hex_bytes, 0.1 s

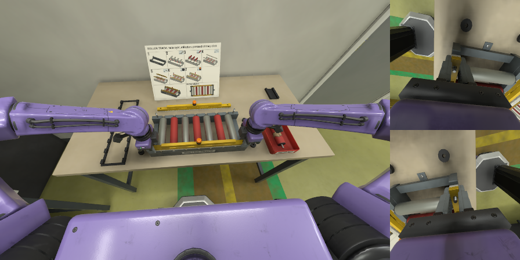R 226 537 277, 0 100 0, 7 0 -100, 20. L -191 537 247, 0 100 0, -7 0 100, 20. Base. Head -4 57. Camera 613, 0 84 54, 100 0 0

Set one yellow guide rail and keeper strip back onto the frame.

8017FF8068037F47FDAE9800803805800800800AE9800800800800800
